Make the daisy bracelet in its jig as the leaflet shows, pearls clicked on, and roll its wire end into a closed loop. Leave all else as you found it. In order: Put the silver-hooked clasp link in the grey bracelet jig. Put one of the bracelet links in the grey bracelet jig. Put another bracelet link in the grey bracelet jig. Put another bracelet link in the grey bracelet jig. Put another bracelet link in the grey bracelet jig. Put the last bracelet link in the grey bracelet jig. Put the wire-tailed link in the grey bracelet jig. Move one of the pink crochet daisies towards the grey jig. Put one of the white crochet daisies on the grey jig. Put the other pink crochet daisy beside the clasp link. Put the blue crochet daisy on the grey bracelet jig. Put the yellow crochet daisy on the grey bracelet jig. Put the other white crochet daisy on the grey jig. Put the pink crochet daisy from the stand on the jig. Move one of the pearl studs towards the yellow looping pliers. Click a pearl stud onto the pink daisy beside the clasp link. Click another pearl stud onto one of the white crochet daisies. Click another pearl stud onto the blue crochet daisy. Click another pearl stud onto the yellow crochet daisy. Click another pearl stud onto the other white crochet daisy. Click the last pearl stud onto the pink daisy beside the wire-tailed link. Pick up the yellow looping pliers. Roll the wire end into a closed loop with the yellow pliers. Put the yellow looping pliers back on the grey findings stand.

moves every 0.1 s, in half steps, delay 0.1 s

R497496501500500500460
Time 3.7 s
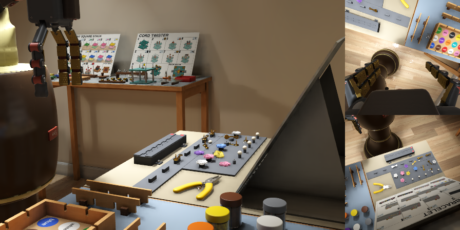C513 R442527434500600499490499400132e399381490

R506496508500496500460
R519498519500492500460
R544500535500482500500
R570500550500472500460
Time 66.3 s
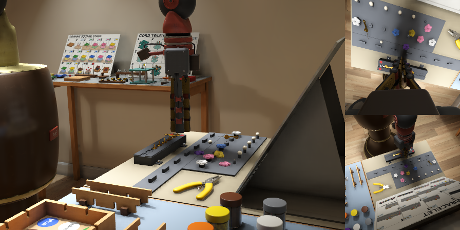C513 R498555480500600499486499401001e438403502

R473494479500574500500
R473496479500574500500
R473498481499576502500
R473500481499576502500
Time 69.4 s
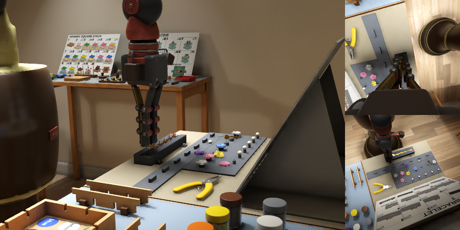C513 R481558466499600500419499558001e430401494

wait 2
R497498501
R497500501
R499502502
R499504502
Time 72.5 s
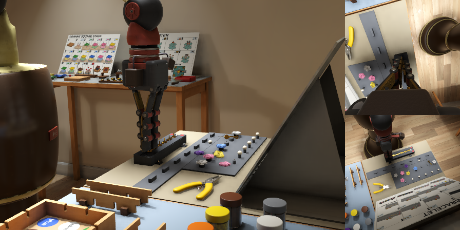C513 R482561466499600500419499558001e432403493

hold
hold
R497500501
hold
R497500503
hold
hold
R496502501
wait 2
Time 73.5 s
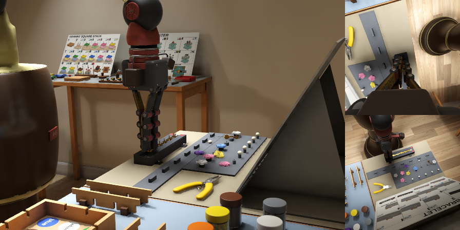C513 R482561466499600500419499558001e432403493

hold
R496500501
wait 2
R495500503
R495502503
R497502501
hold
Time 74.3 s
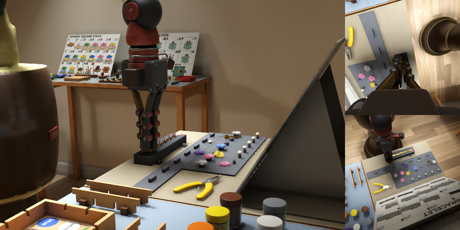C513 R481561466499600500419499558001e432403493

hold
hold
R497498501
hold
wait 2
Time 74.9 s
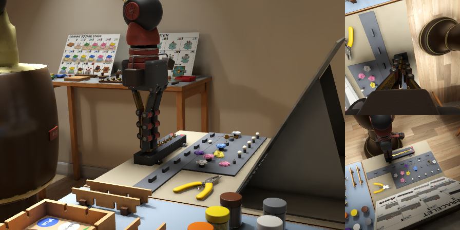C513 R481561466499600500419499558001e432403493

R497496501
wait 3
R497496501500500500514
R497496501500500500504
hold
hold
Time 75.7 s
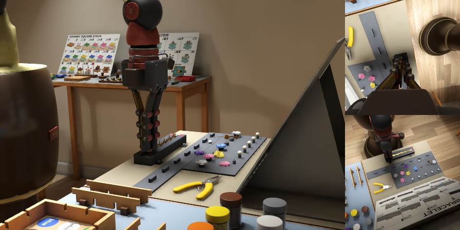C513 R481561466499600500419499558001e432403493

hold
hold
R499494502
R499486502
R501478504500496500505
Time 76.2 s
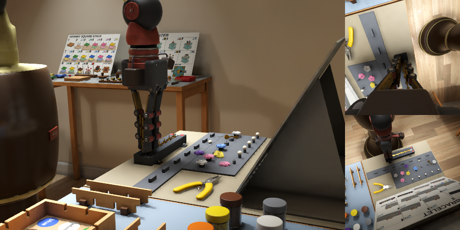C513 R481561466499600500419499558010e432402493

R505478510500484500500
R514484517500466500500
R525486527500438500500
R535484534500416500500
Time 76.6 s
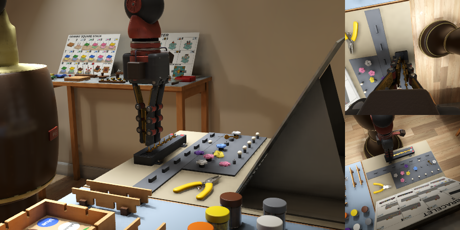C513 R483557468499600500412499548013e431401495

R542488540500406500500
R544496541500404500500
R542500540501404498500
R540498538501404498500
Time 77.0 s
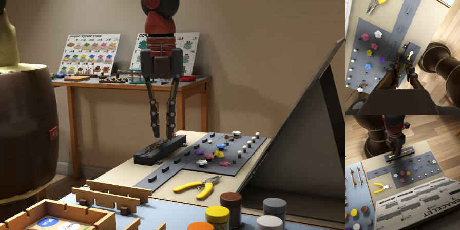C513 R489556474499600499400499495015e435401499

R539496537501404498500
R538496539502404501500
R540496540500404500500
R540496540500404500500
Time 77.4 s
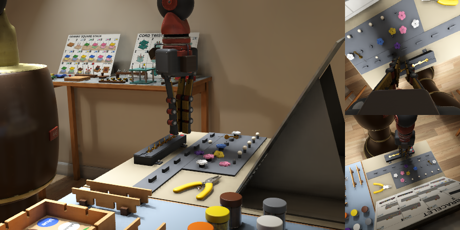C513 R499556483500600499432499427015e439403503

R540496540500404500500
R540496538503404499500
R542496539503404499500
R539498537500406500500
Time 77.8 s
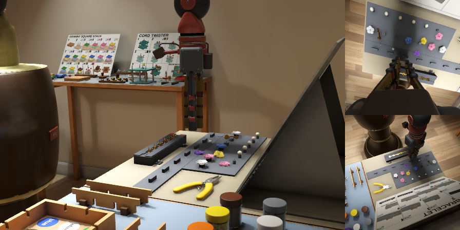C513 R508556490500600499495499400015e443405508

R540496538501404498500
R540496538501404498500
R541496536501404498500
R539500535500406500500
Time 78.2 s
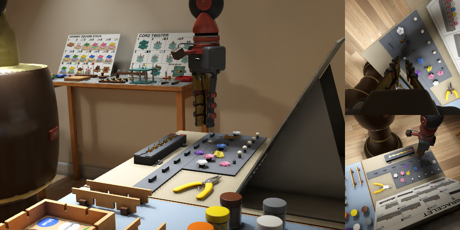C513 R517556497501600500559499419015e448408512

R537502535500412500500
R533502529501422498500
R523500520503442499500
R513498512503464499500
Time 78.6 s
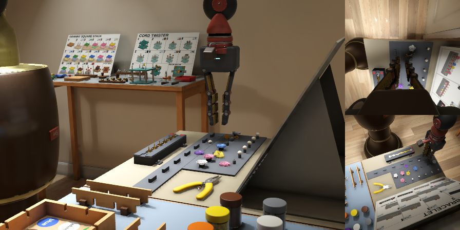C513 R526556503501600500595499470015e452412515

R505502506501484498500
R499506502
R496508499500500500500
R498504499
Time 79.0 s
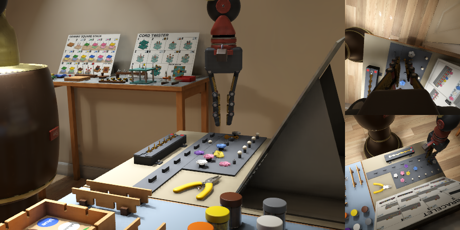C513 R528558505501600500599499486015e454413516

hold
R498498499
hold
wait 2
R499504497
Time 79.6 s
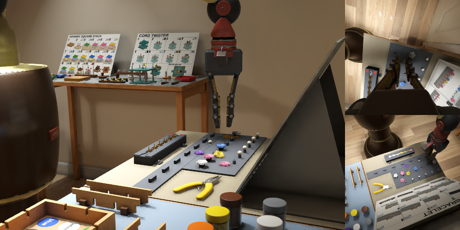C513 R528559505501600500599499486015e454414516

R497512497
R497516497
R496514499
R498510499
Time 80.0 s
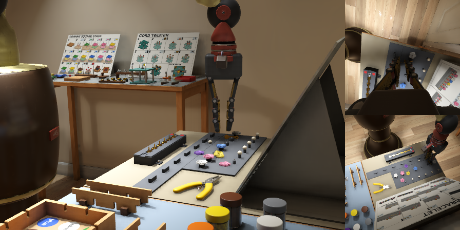C513 R528562505501600500599499486015e455416516

R498508499
R498504499
R498502499
R498500499
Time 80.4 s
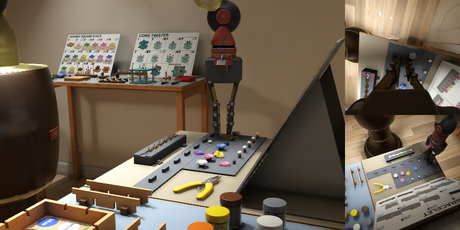C513 R528564505501600500599499486015e456417516

hold
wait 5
R496498499
R497498497
R495498494
